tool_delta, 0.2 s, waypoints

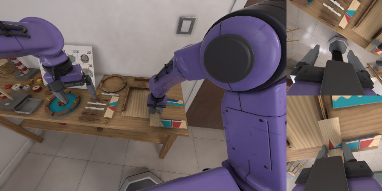R 69 527 344, 0 100 0, 99 0 -11, 49. L -244 317 274, 0 100 0, 98 0 22, 94. Base. Camera 594, 0 75 66, 100 0 0

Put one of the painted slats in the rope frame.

R493478499500500526490 L500500500 B500500500
